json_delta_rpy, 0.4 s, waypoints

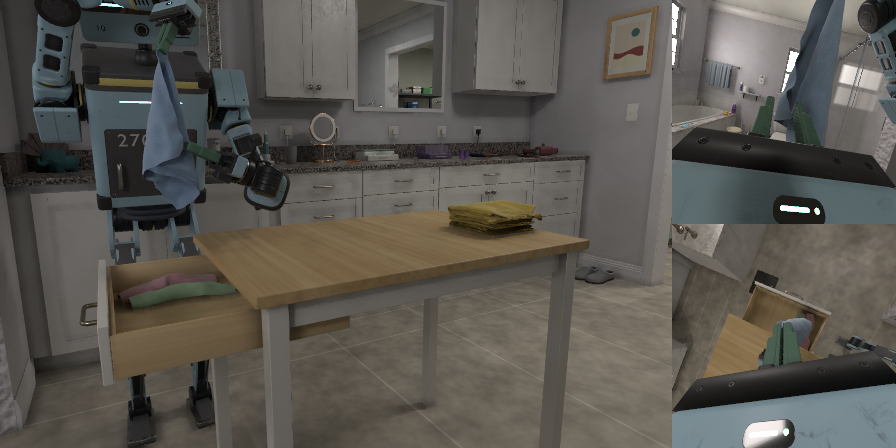R 503 -3 1225, 34 -41 -85, -81 -59 -4, 2. L 540 38 1005, 10 -90 43, -99 -10 2, 27. Base. Camera 1630 -150 1017, -87 45 -18, 46 89 -1

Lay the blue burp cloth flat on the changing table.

{"right": {"position": {"x": -0.2, "y": 0.1, "z": 0.1}, "grip": 0.00}, "left": {"position": {"x": 2.7, "y": -24.9, "z": 8.9}}, "base": {"forward": 0.0, "left": 0.2, "turn_left": 0.0}}
